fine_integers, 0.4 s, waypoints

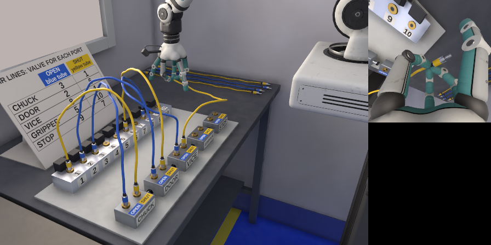R 654 -118 989, -2 -1 -100, -23 -97 1, 3, tips 0 -9 134, 89 -29 145, 5 7 134, -6 8 134, -90 -29 145. Base. Camera 54 900 1442, 42 -77 -47, -88 -47 -1
65354,-11768,98897,31142,-3557,-268,273,0,-923,13372,8883,-2874,14485,515,708,13374,-608,807,13412,-8951,-2916,14473,0,0,0

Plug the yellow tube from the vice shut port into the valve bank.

63870,-4144,95263,31176,72,-3598,0,0,-210,12862,8894,-2869,14476,62,104,12867,-158,201,12907,-8877,-2904,14533,0,5,-2
